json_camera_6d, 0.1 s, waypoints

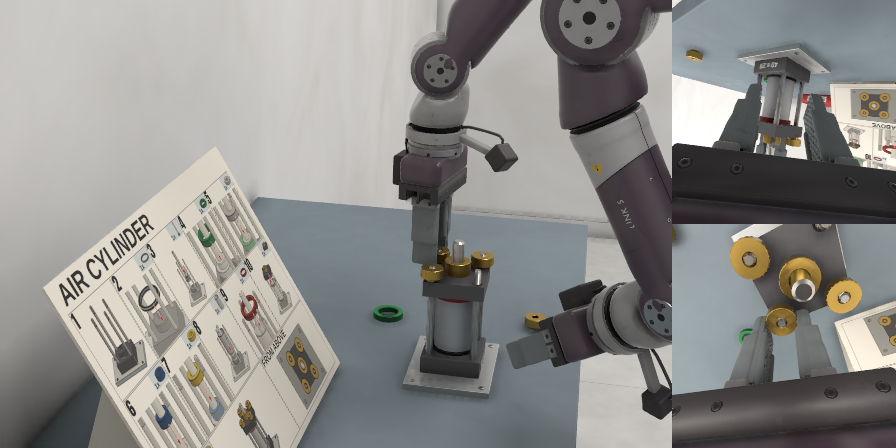R 112 30 1332, -2 94 35, -44 30 -85, 25. L 217 134 1207, -44 29 85, -85 18 -50, 42. Base. Camera 633, 1 -94 -35
{"right": {"position": [0.112, 0.030, 1.332], "rotation": [0.898, 0.167, -0.408, -0.440, 0.304, -0.845], "gripper": 0.025}, "left": {"position": [0.217, 0.134, 1.207], "rotation": [0.301, 0.939, -0.166, -0.846, 0.183, -0.501], "gripper": 0.042}, "base": [0.000, 0.000, 0.000]}

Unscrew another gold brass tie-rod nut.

{"right": {"position": [0.112, 0.032, 1.328], "rotation": [1.000, 0.007, 0.019, 0.015, 0.343, -0.939], "gripper": 0.035}, "left": {"position": [0.218, 0.134, 1.207], "rotation": [0.301, 0.939, -0.166, -0.846, 0.182, -0.501], "gripper": 0.042}, "base": [0.000, 0.000, 0.000]}
